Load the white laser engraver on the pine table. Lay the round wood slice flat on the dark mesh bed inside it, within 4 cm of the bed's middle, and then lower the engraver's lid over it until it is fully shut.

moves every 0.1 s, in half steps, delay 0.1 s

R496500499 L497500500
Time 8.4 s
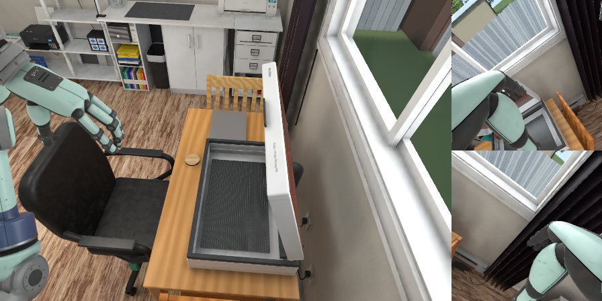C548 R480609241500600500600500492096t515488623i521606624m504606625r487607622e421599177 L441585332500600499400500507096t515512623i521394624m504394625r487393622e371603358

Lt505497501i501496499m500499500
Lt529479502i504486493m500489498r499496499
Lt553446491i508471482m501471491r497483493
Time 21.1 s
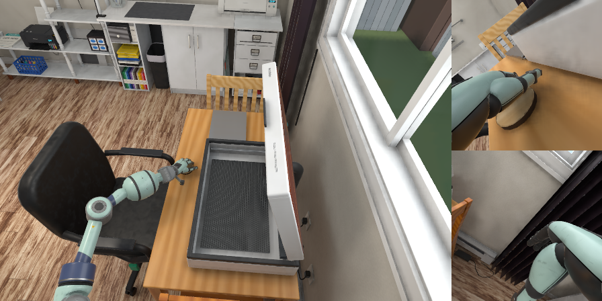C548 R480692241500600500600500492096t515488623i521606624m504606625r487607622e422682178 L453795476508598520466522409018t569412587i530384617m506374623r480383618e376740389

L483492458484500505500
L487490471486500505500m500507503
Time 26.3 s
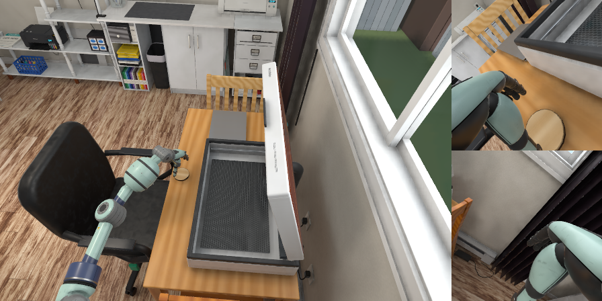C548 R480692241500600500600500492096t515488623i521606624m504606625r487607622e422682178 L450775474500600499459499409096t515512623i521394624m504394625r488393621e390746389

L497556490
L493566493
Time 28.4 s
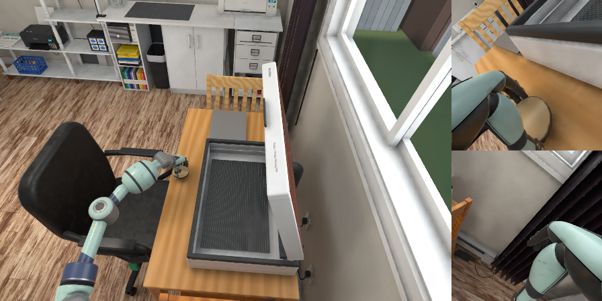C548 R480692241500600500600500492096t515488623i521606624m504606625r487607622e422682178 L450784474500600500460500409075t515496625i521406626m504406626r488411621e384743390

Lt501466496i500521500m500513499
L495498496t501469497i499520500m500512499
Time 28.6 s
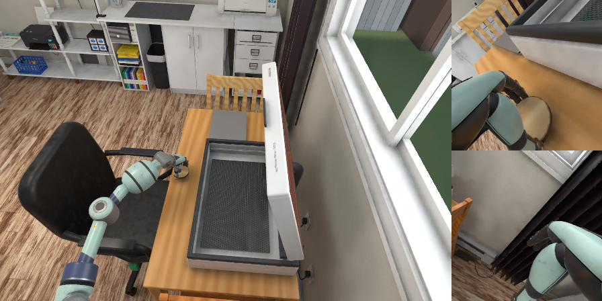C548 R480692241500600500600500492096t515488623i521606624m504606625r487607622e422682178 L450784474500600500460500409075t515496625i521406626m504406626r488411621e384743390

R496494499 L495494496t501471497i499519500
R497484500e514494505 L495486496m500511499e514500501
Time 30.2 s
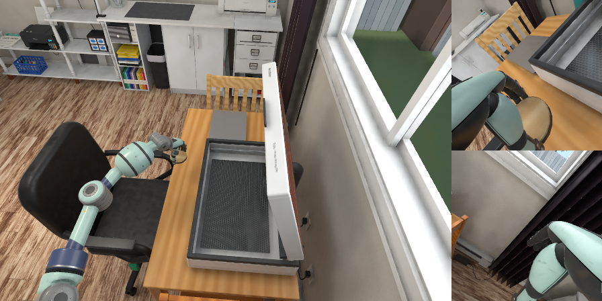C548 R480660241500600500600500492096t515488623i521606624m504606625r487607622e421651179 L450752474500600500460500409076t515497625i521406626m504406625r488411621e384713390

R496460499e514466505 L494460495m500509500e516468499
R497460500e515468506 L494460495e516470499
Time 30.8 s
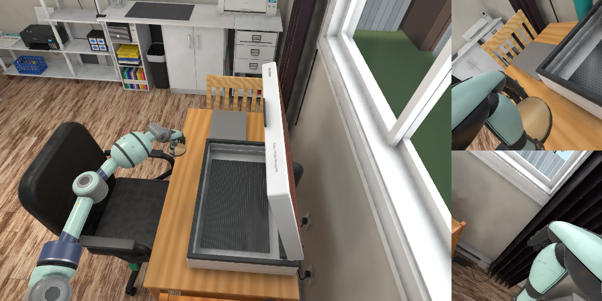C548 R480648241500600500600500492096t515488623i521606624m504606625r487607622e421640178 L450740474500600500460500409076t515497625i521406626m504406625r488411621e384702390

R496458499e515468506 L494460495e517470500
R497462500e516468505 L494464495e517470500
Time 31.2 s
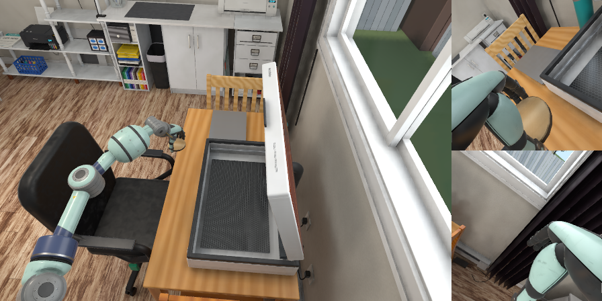C548 R480639241500600500600500492096t515488623i521606624m504606625r487607622e421631178 L450731473500600500460500409076t515497624i521406626m504406625r488411621e384693390

R496488499e516496505 Lt501481500i500513501m500508500e517496500
Lt501482500i500512501
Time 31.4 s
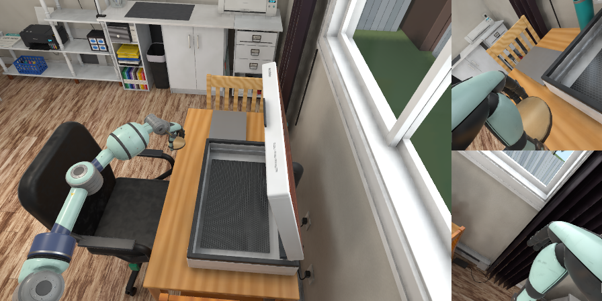C548 R480637241500600500600500492096t515488623i521606624m504606625r487607622e421627177 L450729473500600500460500409076t515497624i521406626m504406625r488411621e383689390

L495500496t501483500
Lt501480500
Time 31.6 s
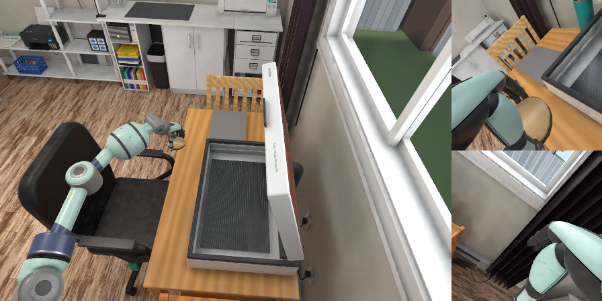C548 R480637241500600500600500492096t515488623i521606624m504606625r487607622e422627177 L450730473500600500460500409076t515497624i521407626m504406625r488411621e383688390

Lt501478499i499513500
Lt501477499m500508499
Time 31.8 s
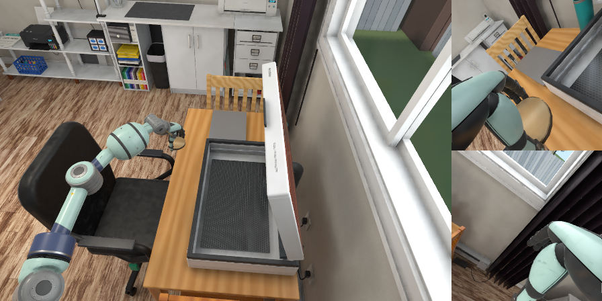C548 R480637241500600500600500492096t515488623i521606624m504606625r487607622e422627177 L450729474500600500460500409076t515497625i521407626m504406626r488411621e383688390

L511506485500502500500i499514500
L536516471500504500500t501478499i500513501
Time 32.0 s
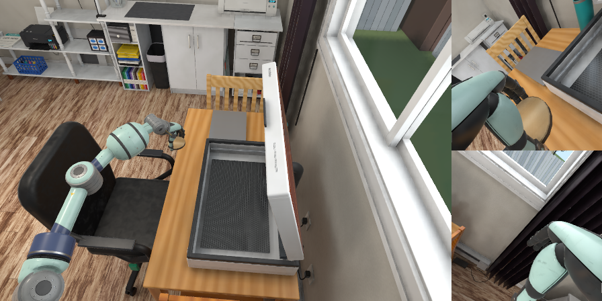C548 R479637241500600500600500492096t515488623i521606624m504606625r487607622e422627177 L451730473500600500459500409076t515497624i521407625m504406625r488411621e383689390

L558528458500508500500t501480500i500512501m500507500
L571532450501510498500t501481500i500511501
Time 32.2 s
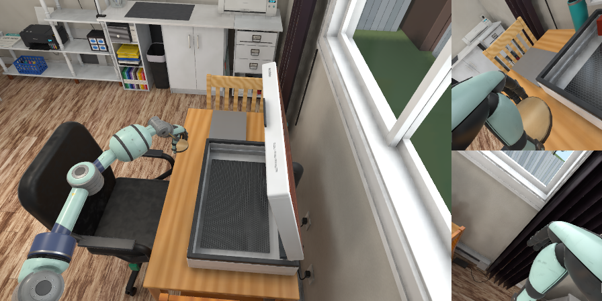C548 R479637241500600500600500492096t515488623i521606624m504606625r487607622e421627177 L458732469500600500457500410076t515497624i521407626m504406625r488411621e385690390

L576536446501510498500t500482500m500506500
L577536445501510498500m500507500
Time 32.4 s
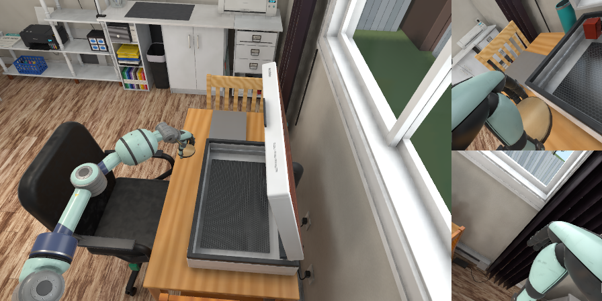C548 R480637241500600500600500492096t515488623i521606624m504606625r487607622e421627177 L464735465500600500454500411076t515497625i521406626m504406625r488411621e386691390

L577534445500510500500t500481500i500512501
L577534445500510500500
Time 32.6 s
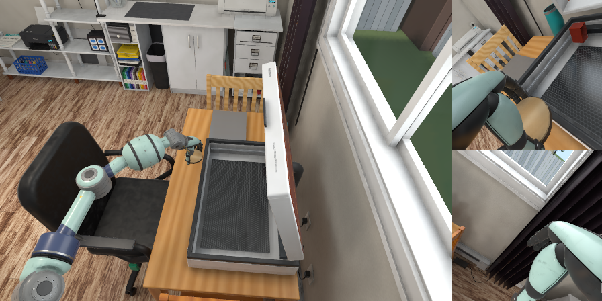C548 R479637241500600500600500492096t515488623i521606624m504606625r487607622e421627177 L475740458500600500450500413076t515497625i521406626m504406625r488411621e392695389

L577536445501510498500
L577536445501510498500t501479500i500513501
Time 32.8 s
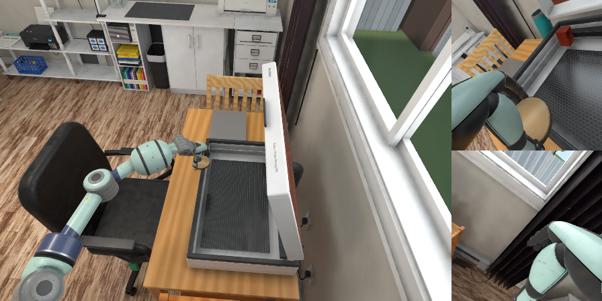C548 R480637241500600500600500492096t515488623i521606624m504606625r487607622e421627177 L484744452500600500447500415076t514497625i521406626m504406625r488411621e397699388

L576538446501510498500
L575544448501510498500t501478499m500508499
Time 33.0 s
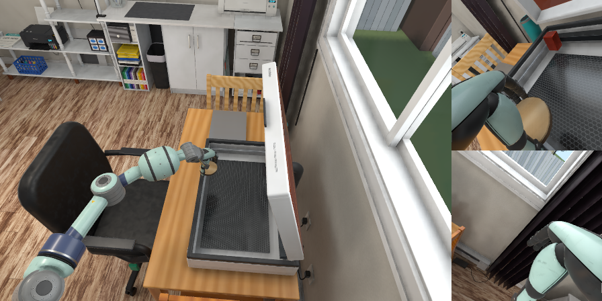C548 R480637241500600500600500492096t515488623i521606624m504606625r487607622e421627177 L491747448500600501445501417076t515497625i521406626m504406625r488411621e400701388

L568552451501508498500t501476499i499515501
L562562456500506500500t501475499m500509500
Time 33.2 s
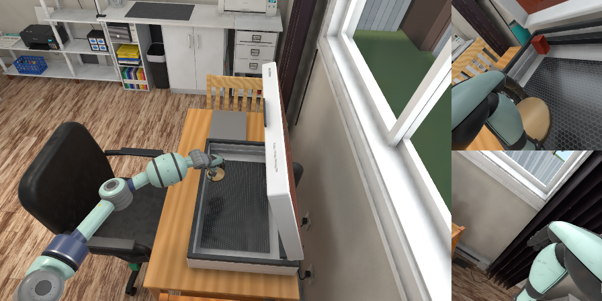C548 R480637241500600500600500492096t515488623i521606624m504606625r487607622e421627177 L501754442501600501442501419076t515497625i521406626m504406625r488411621e409707384

L554572460500504500500m500509500
L547576462500504497500
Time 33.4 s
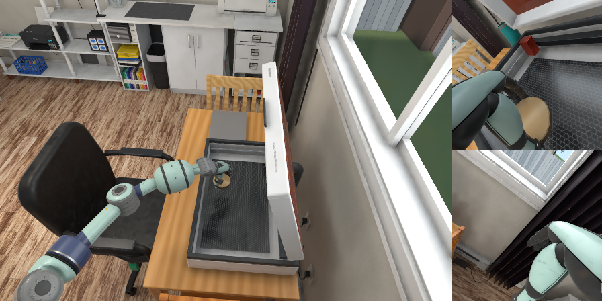C548 R480637241500600500600500492096t515488623i521606624m504606625r487607622e421627177 L507761438500600500440501420076t515497625i521406626m504406625r488411621e415712381

L538574468i500516500
L529568474500502500500
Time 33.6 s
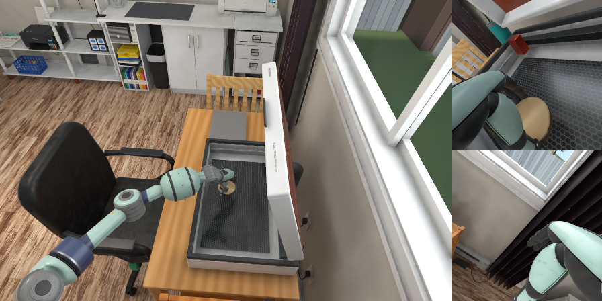C548 R480637241500600500600500492096t515488623i521606624m504606625r487607622e421627177 L512770434501600500439501421076t515497625i521406626m504406625r488411621e420716378

L518556479
L508548486
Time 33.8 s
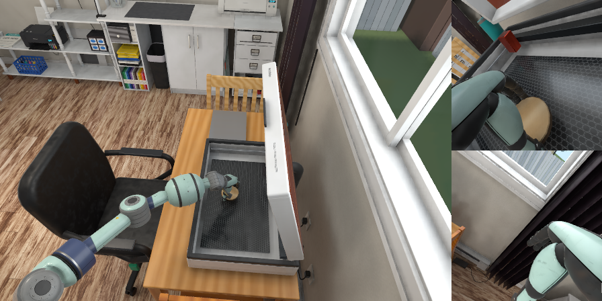C548 R480637241500600500600500492096t515488623i521606624m504606625r487607622e421627177 L515776432500600500439500421076t515497625i521407625m504406625r488411621e425718374

L499538492
L495528494t501477499i500514501
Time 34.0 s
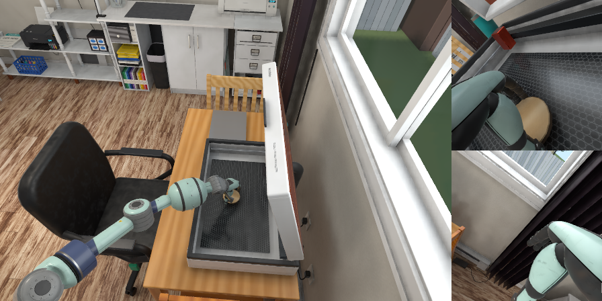C548 R480637241500600500600500492096t515488623i521606624m504606625r487607622e421627177 L516781432500600500439500421076t515497625i521407625m504406625r488411621e427720372

L491514496
Lt502478499i500513501m500508500
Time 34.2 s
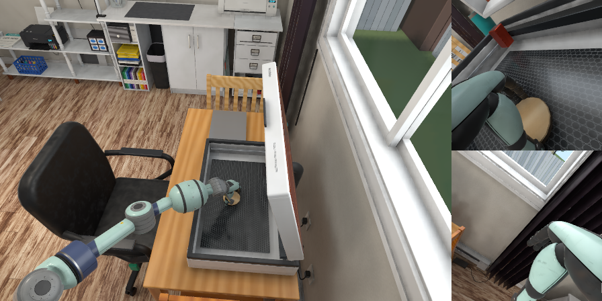C548 R479637241500600500600500492096t515488623i521606624m504606625r487607622e421627177 L516782432500600500439501421076t514497625i521407626m504406625r488411621e428720372

hold
hold
L492502494t502479500m500507500
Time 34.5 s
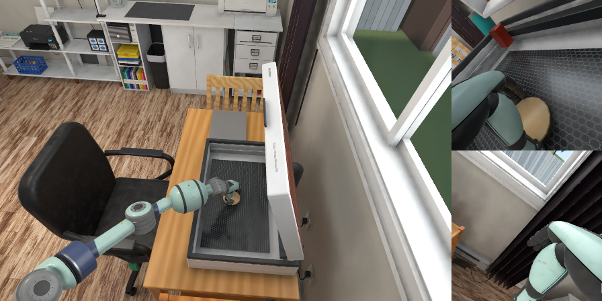C548 R479637241500600500600500492096t515488623i521606624m504606625r487607622e421627177 L516782432500600500439501421076t514497624i521407626m504406625r488411621e428720371

L492500494t501484500i500510501m500505500
Lt500495500i500503500m500502500
L491500496t500501500i500499500m500499500
Lr500499500
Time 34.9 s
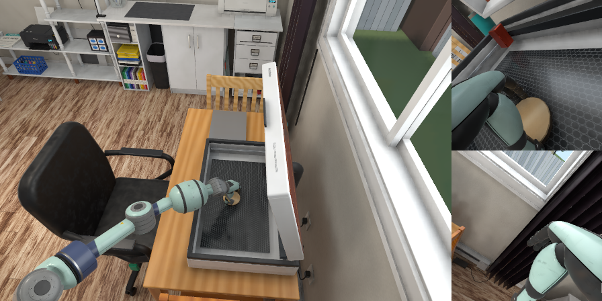C548 R479637241500600500600500492096t515488623i521606624m504606625r487607622e421627177 L517782432500600501439501421077t514498624i521406626m504406625r488411621e428720372

Li500499500m500499500r500498500
Lt500501500i500499500m500499500
Lt500503500i500497500m500497500r500496500
Lt500508500i500494500m500493500r500491500
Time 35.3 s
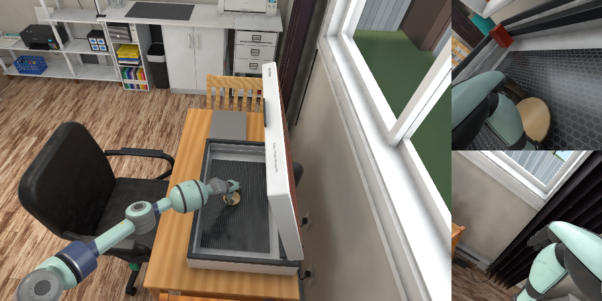C548 R479637241500600500600500492096t515488623i521606624m504606625r487607622e421627177 L517782432500600501439501421081t515500624i521404625m504404625r488409621e428720372

Lt500510499m500491500r500490500
Lt501507499m500492500
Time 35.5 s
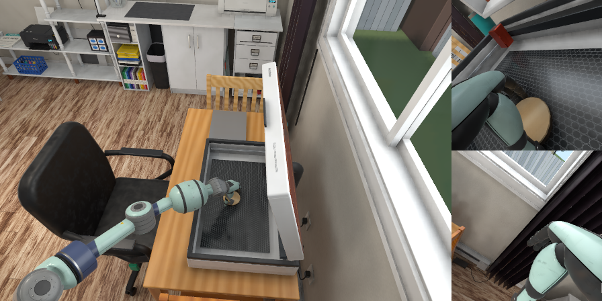C548 R479637241500600500600500492096t515488623i521606624m504606625r487607622e421627177 L517782432500600500439501421086t514503624i521401626m504403625r488406622e428720372

L491494496m500495500
L491474496501502498500t501503499i500497499m500493500r500495500
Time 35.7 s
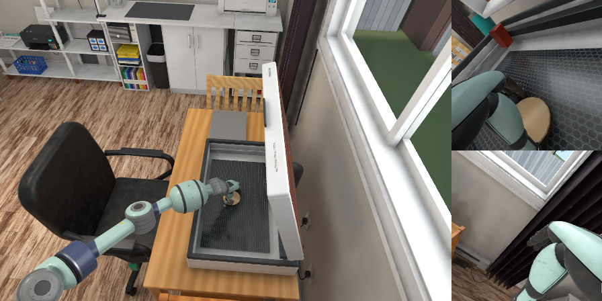C548 R479637241500600500600500492096t515488623i521606624m504606625r487607622e421627177 L517782432500600501439501421096t515509624i521399625m504396625r488399622e428720372

L491446496t500503499i500496499m500496500r500494500
L488418496501502496500i500496499m500499500
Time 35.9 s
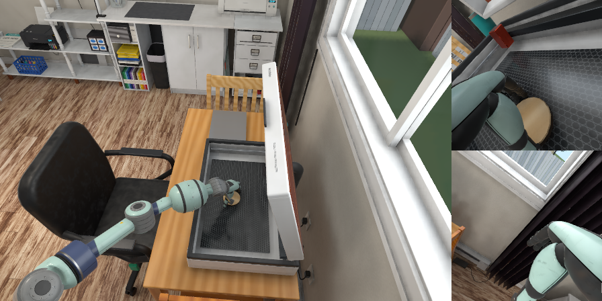C548 R480637241500600500600500492096t515488623i521606624m504606625r487607622e421627177 L517780432501600501438501421096t515510623i521398625m504394625r488398622e426720373

L488400496502502494500t500501500m500502500e491466516
L490392497502502494500m500502500e497462510
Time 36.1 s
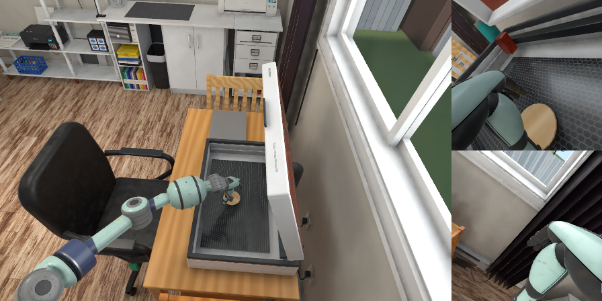C548 R480637241500600500600500492096t515488623i521606624m504606625r487607622e421627177 L516772432502600502438502422096t515512623i521394624m504391625r488393622e423717376

L492390494501504496500
L494392488501504496500
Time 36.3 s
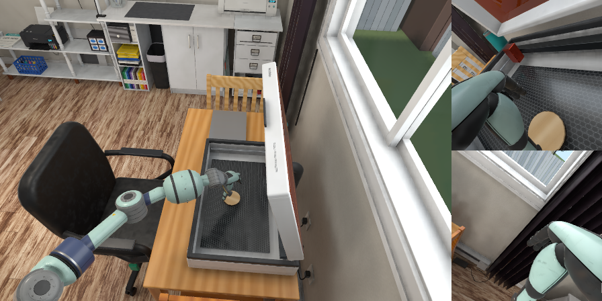C548 R479637241500600500600500492096t515488623i521606624m504606625r487607622e421627177 L516761432504600503437505422096t515512623i521394624m504393625r488393622e419713379

L493396483502504494500
L492410480506510485500
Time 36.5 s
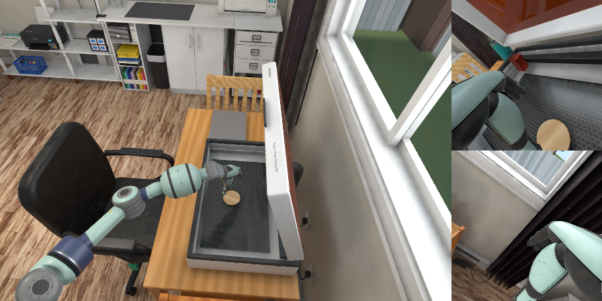C548 R480637241500600500600500492096t515488623i521606624m504606625r487607622e421627177 L516747430506600503436506424096t515512623i521394624m504393625r488393622e416708381

L490426480510518475500
L489434477511522471500
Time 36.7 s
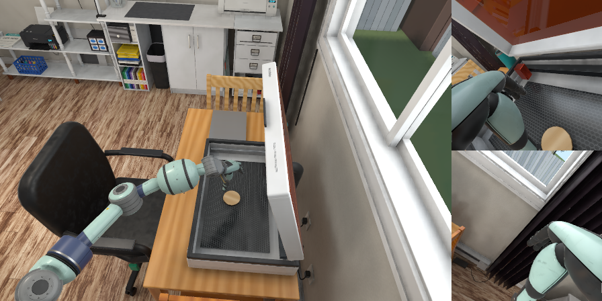C548 R480637241500600500600500492096t515488623i521606624m504606625r487607622e421627177 L516738428512599506433513427096t515512623i521394624m504393625r488393622e410705384

L490434473511522471500
L491430469510522473500
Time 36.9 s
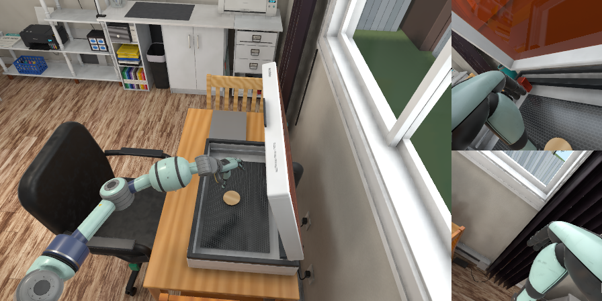C548 R479637241500600500600500492096t515488623i521606624m504606625r487607622e421627177 L515731426523597509429523433096t515512623i521394624m504393625r488393622e402702387

L492426467510522473500
L491424464511522471500
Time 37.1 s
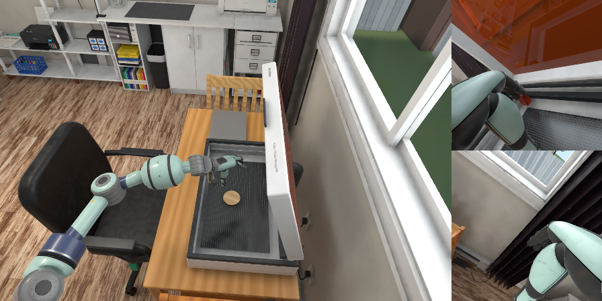C548 R479637241500600500600500492096t515488623i521606624m504606625r487607622e421627177 L516723422534594511427533440096t515512623i521394624m504393625r488393622e396698389

L490424463511522471500
L489424465511522471500
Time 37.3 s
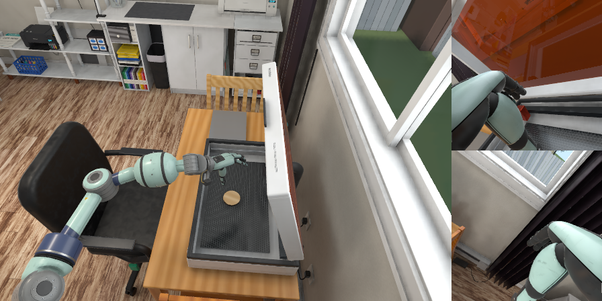C548 R480637241500600500600500492096t515488623i521606624m504606625r487607622e421627177 L516715419544589512426543448096t515512623i521394624m504393625r488393622e391693389

L490424466511520471500
L493426465512520474500
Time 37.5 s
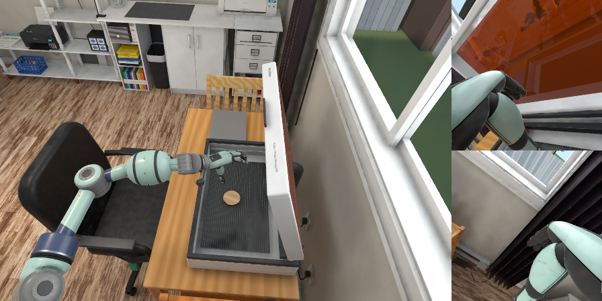C548 R479637241500600500600500492096t515488623i521606624m504606625r487607622e421627177 L515707415554583512428553456096t515512623i521394624m504393625r488393622e386689390

L493426465512522474500
L493426465511522471500e506514502
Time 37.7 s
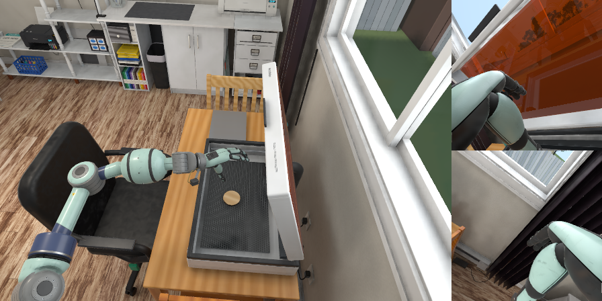C548 R479637241500600500600500492096t515488623i521606624m504606625r487607622e421627177 L515700412560579512430560462096t515512623i521394624m504393625r488393622e384688390

L492428467511522471500e512516501
L493428465511522471500
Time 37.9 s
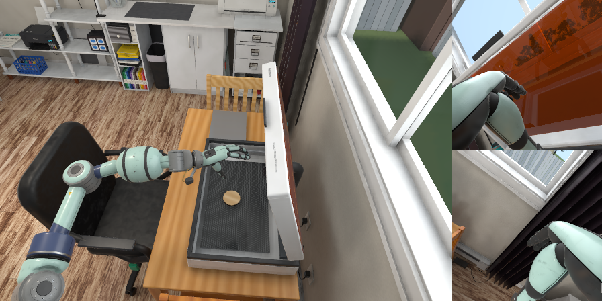C548 R480637241500600500600500492096t515488623i521606624m504606625r487607622e421627177 L515693409569572510433568470096t515512623i521394624m504393625r488393622e382687390

L494436471512520474500
L496454478508516479500
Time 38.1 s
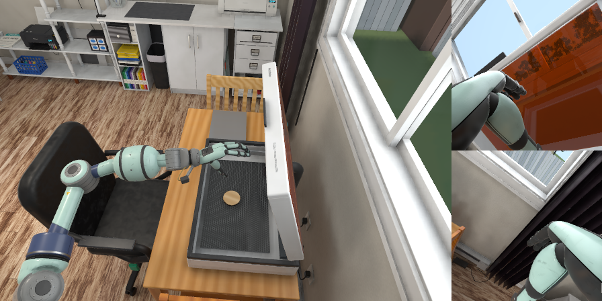C548 R479637241500600500600500492096t515488623i521606624m504606625r487607622e421627177 L516683404578562506440577480096t515512623i521394624m504393625r488393622e380686389

R497500500 L497474488505510486500
L496486492504508491500
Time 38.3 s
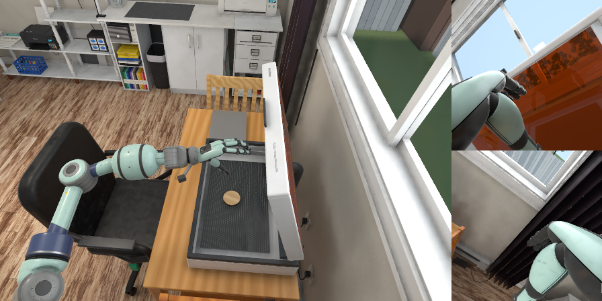C548 R479637241500600500600500492096t515488623i521606624m504606625r487607622e421627177 L516678402582557504444582486096t515512623i521394624m504393625r488393622e380685389

L491488499503506492500
L487492501503504492500e517474497
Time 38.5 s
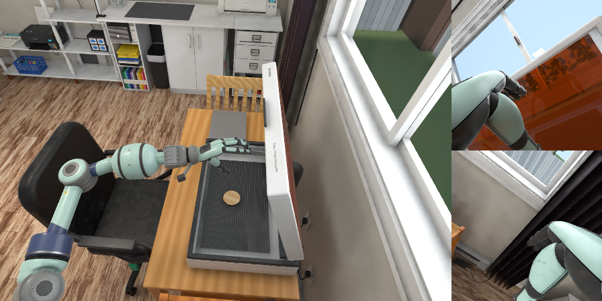C548 R480637241500600500600500492096t515488623i521606624m504606625r487607622e421627177 L516677402584555503446583488096t515512623i521394624m504393625r488393622e379684389

L493486493503506492500e521456491
L504472481504508491500e538452488
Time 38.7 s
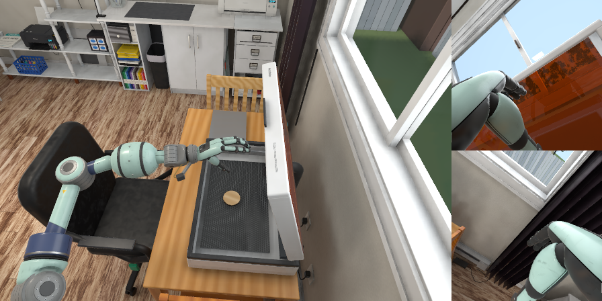C548 R480637241500600500600500492096t515488623i521606624m504606625r487607622e421627177 L515676403585552502448585489096t515512623i521394624m504393625r488393622e378679388

L517444473505512486500e552458486
L529424474506512485500e565460483
